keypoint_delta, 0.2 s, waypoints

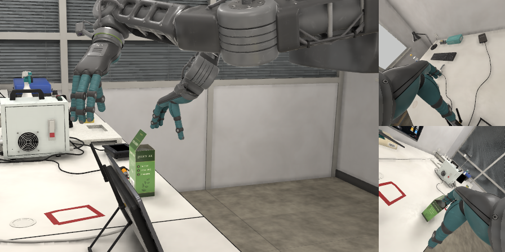R -59 307 1469, -6 99 12, -71 -13 70, 96, tips 15 -12 123, 21 106 124, 4 106 125, -13 107 122. L -196 173 1003, 0 100 0, 23 0 97, 96, tips 15 12 123, 21 -106 124, 4 -106 125, -13 -107 122. Base. Camera 548, 0 20 98, 100 -2 0

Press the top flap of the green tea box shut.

R497494519502504524480492496 L500500500 B499500500
